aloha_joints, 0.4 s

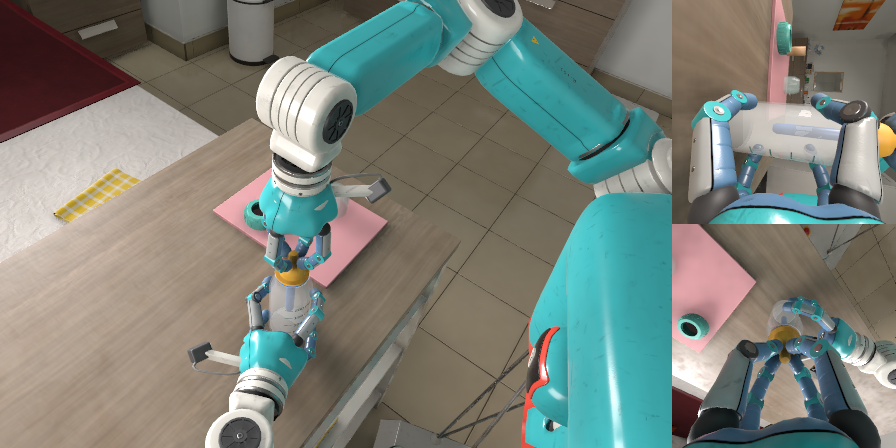R joints 120 35 -85 84 116 -87 -1, 469 -28 161, 0 1 -100, 29 96 1, 12, tips 0 -11 123, 12 0 123, 0 15 123, -13 0 122. L joints 71 51 -76 108 -16 9 -47, 468 -23 53, 14 -97 -19, 71 -3 70, 76, tips 0 46 123, 45 0 123, 0 -44 123, -43 0 123. Torso joints 252. Base. Camera 354 313 611, 14 -67 -73, -94 -32 12
[1.242, 0.883, -1.324, 1.877, -0.285, 0.156, -0.826, 0.60, 0.000, 0.046, 0.123, 0.045, 0.000, 0.123, 0.000, -0.044, 0.123, -0.043, 0.000, 0.123, 2.096, 0.619, -1.480, 1.464, 2.022, -1.525, -0.021, 0.10, 0.000, -0.011, 0.123, 0.012, 0.000, 0.123, 0.000, 0.015, 0.123, -0.013, 0.000, 0.122, 0.252, 0.000, 0.000, 0.000]

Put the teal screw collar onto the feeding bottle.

[1.238, 0.882, -1.321, 1.876, -0.285, 0.157, -0.828, 0.48, 0.001, 0.027, 0.120, 0.010, -0.005, 0.112, 0.009, -0.010, 0.112, -0.017, -0.005, 0.116, 2.096, 0.618, -1.481, 1.463, 2.022, -1.525, -0.021, 0.19, 0.000, -0.019, 0.123, 0.019, 0.000, 0.123, 0.000, 0.019, 0.123, -0.018, 0.000, 0.123, 0.252, 0.000, 0.000, 0.000]
